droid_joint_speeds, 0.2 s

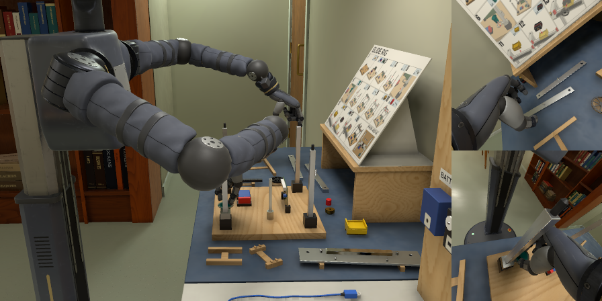R joints 64 32 -81 98 108 -86 -73, 370 -76 904, -15 -10 -98, -73 68 4, 10, tips 15 29 125, 15 64 125, 6 44 74, -10 40 66, -21 39 59. L joints 89 65 -100 99 63 -50 43, 595 346 973, 0 0 -100, -100 3 0, 35, tips 15 -12 124, 15 -81 125, 7 -44 74, -10 -40 66, -21 -39 60. Torso joints 729. Base. Camera 362 -1112 1362, 1 95 -30, 100 -2 -2

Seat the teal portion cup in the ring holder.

[-0.01, -0.01, -0.01, -0.01, -0.01, 0.01, -0.01, 0.90, 0.000, 0.000, 0.000, 0.000, 0.000, 0.000, 0.000, 0.000, 0.000, 0.000, 0.000, 0.000, 0.000, 0.000, 0.000, 0.00, 0.00, 0.00, 0.00, 0.00, 0.00, 0.00, 0.64, 0.000, 0.000, 0.000, 0.000, 0.000, 0.000, 0.000, 0.000, 0.000, 0.000, 0.000, 0.000, 0.000, 0.000, 0.000, 0.000, 0.000, 0.000, 0.00]
